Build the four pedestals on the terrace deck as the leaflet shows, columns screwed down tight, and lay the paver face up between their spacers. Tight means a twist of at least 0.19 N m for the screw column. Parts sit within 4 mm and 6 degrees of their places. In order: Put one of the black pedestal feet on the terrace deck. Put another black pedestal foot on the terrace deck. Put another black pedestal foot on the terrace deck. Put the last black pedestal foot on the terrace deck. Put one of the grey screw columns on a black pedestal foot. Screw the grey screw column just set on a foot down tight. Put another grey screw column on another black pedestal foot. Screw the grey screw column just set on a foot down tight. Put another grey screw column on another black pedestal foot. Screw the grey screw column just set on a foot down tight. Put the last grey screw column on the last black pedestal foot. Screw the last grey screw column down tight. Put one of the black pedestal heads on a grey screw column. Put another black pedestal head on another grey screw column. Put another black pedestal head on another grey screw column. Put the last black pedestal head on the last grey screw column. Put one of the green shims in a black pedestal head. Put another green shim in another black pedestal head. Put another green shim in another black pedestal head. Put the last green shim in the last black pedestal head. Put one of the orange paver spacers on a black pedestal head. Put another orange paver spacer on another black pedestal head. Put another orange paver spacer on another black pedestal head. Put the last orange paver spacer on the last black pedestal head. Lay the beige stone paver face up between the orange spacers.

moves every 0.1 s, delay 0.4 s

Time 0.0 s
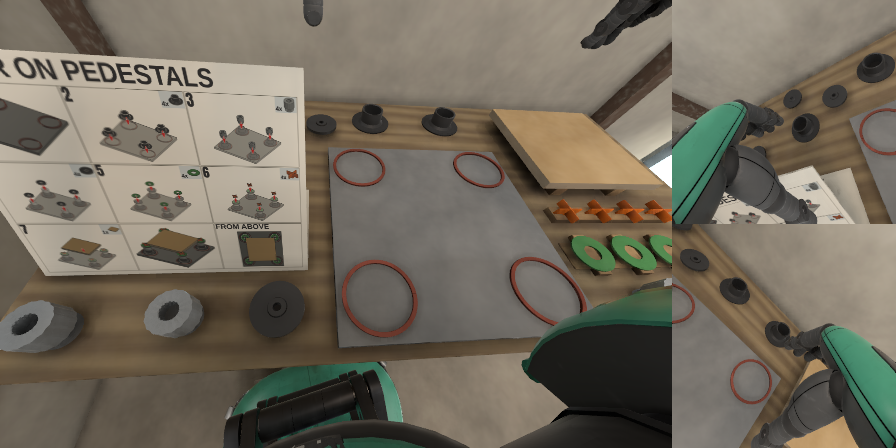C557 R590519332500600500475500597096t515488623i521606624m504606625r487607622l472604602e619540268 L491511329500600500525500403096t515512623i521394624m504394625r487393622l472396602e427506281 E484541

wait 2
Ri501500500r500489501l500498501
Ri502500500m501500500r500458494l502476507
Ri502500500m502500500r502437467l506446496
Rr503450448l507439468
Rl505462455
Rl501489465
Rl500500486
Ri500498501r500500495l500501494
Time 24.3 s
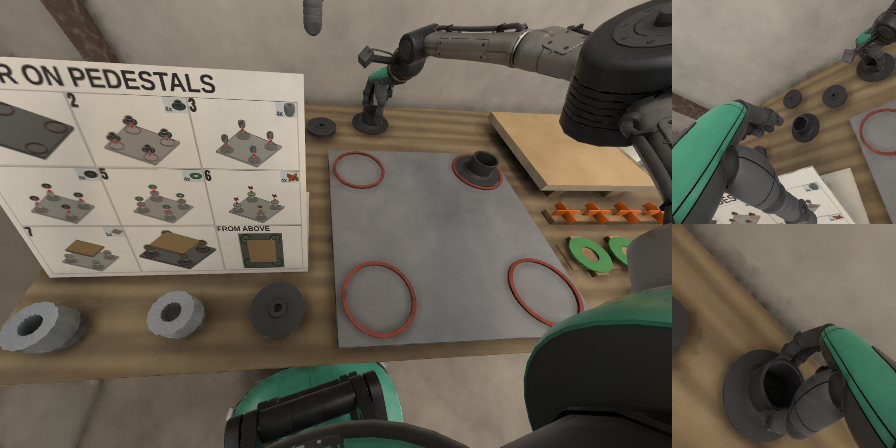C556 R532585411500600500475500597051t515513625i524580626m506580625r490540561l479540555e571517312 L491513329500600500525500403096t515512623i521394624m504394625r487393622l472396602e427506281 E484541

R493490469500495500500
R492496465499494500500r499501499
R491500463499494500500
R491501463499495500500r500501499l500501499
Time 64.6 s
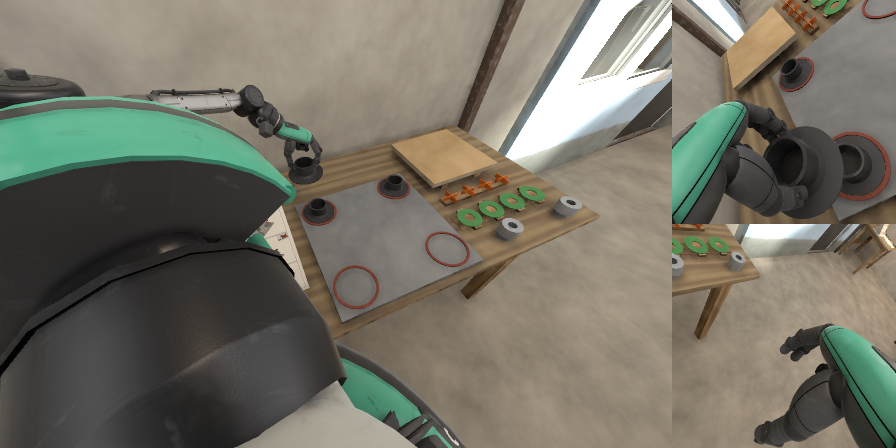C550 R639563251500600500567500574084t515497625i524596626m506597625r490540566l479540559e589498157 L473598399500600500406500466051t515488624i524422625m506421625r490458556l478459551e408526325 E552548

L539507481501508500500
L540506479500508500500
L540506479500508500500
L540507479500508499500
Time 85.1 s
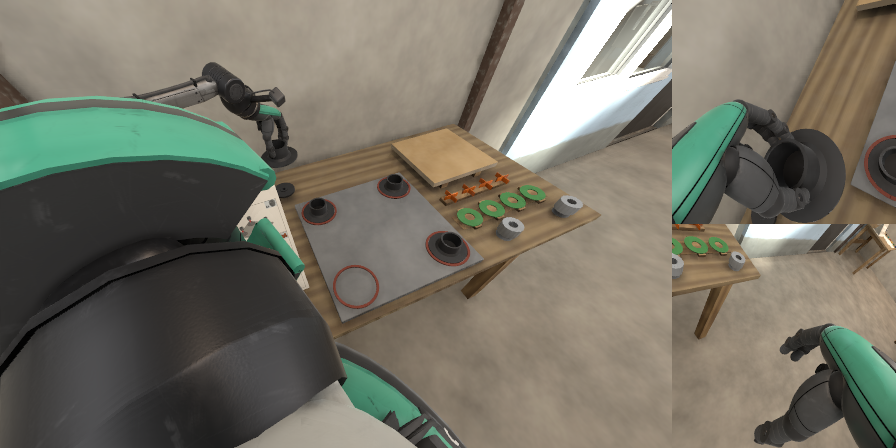C550 R638562251500600500567500574084t515497625i524596626m506597625r490540566l479540559e588498157 L456584402500600500468500405050t516490625i524426626m506424625r489458556l478458551e398530310 E552548

L545497485499516499500
L545497484500516499500e513502518
Re500502499 L544497483500515500500
L543499480500514500500e515502519
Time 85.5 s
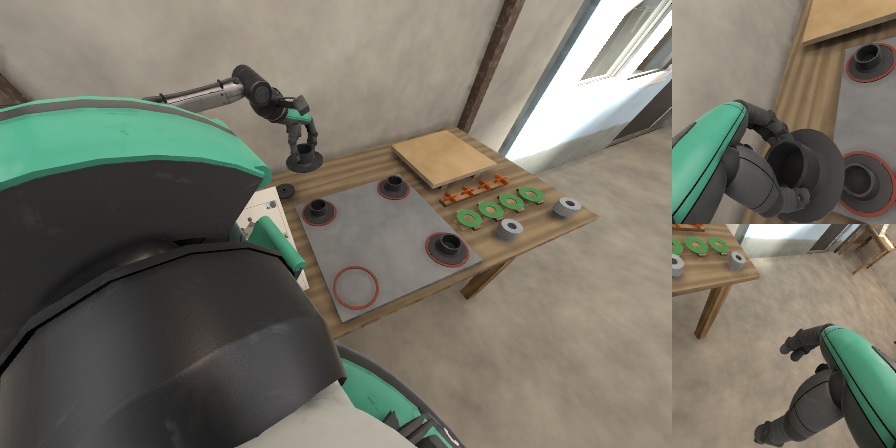C550 R639563252500600500567500574084t515497625i524596626m506597625r490540566l479540559e589498157 L476584396499600501446500416050t516490625i524426626m506424625r490457556l478458551e402531317 E552548

L543496479500514499500
L539500475500513500500
L538498474500512499500
L537500472500510499500
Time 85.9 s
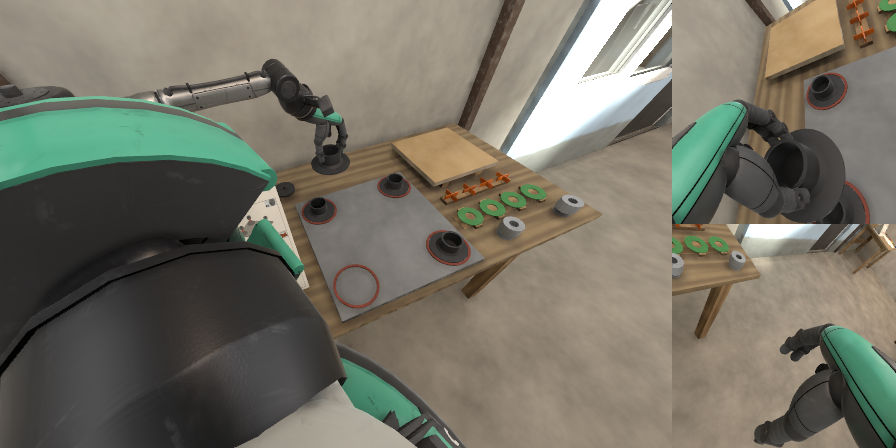C550 R638562251500600500567500574084t515497625i524596626m506597625r490540566l479540559e588498156 L494582389499600500428499431050t516490625i524426626m506424625r490457556l478458551e407530325 E552548

L536501471500510500500t501464492
L535501469500509500500
L535501467500508500500
L534501466500508500500
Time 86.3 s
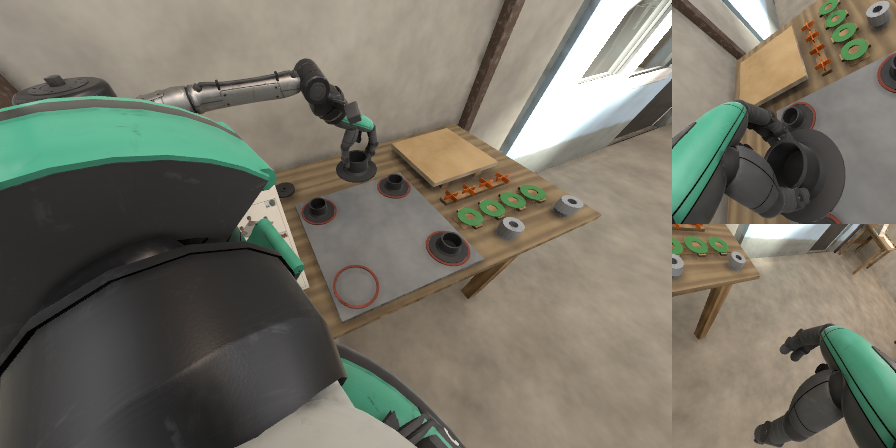C550 R638562251500600500567500574084t515497625i524596626m506597625r490540566l479540559e588498156 L512582379500600500416500446050t516490625i524426626m506424625r490457556l478458551e414530332 E552548

L534501465500508499500
L533501465500508499500e526497515
L533501465500508500500
L533500465500508500500
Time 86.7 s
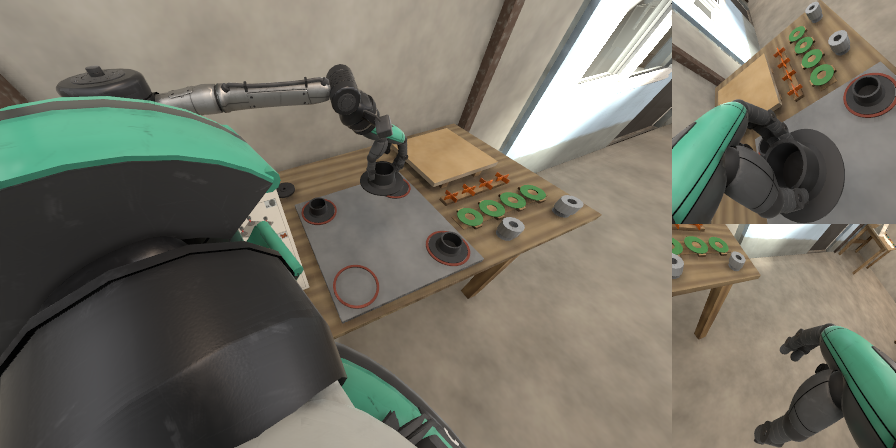C550 R638562251500600500567500574084t515497625i524596626m506597625r490540566l479540559e588498156 L527583365500600500409500458050t515490624i524426626m506424625r490457556l478458551e422530339 E552548

L532501465499507500500e534499514
L530500469499507499500
L527501474500506499500
L522502477500505500500
